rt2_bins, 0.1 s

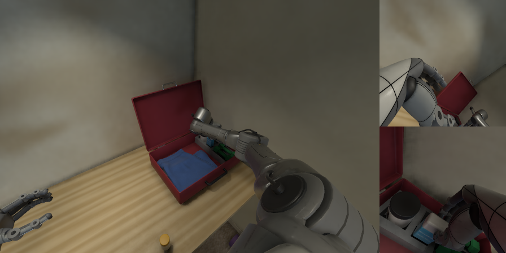R 634 -702 945, 1 -1 -100, -7 -100 1, 21, tips 16 32 134, 25 69 135, 7 69 136, -11 63 132. L 555 90 1169, -7 -100 0, -100 7 -3, 59, tips 12 -13 134, 25 -88 136, 7 -88 135, -11 -89 132. Base. Head -41 36. Camera 122 -59 1598, 61 -54 -58, -66 -75 0

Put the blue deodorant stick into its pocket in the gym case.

0 128 128 127 128 128 128 240 128 128 128 128 128 128 128 128 128 128 128 128 128 128 128 128 128 128 110 128 128 128 128 128 128 128 128 128 128 128 128 128 128 128 128 128
